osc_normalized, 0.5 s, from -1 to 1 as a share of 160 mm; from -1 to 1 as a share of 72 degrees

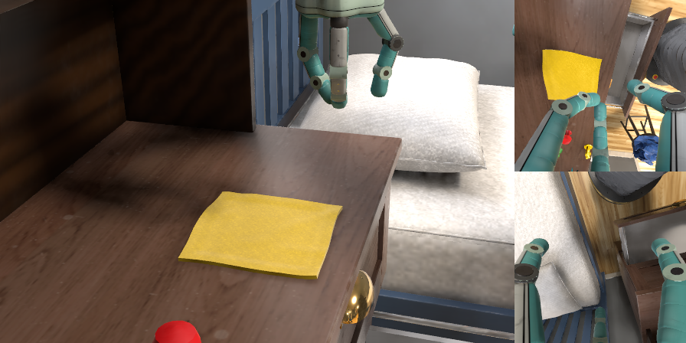R 449 58 949, 0 0 -100, 0 100 0, 142, tips 0 -82 147, 71 41 147, -71 41 147. L 393 493 965, 0 0 -100, -8 -100 0, 29, tips 0 49 147, 8 -4 146, -8 -4 146. Camera -243 906 1244, 81 -39 -44, -45 -89 -3

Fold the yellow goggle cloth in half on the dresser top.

[0.000, 0.000, 0.000, 0.000, 0.000, 0.000, -1.00, 0.000, 0.000, 0.000, 0.000, 0.000, 0.000, 0.000, 0.000, 0.000, 0.205, 0.077, -0.204, -0.001, 0.007, -0.490, 0.60, 0.000, 0.000, 0.000, 0.000, 0.000, 0.000, 0.000, 0.000, 0.000]
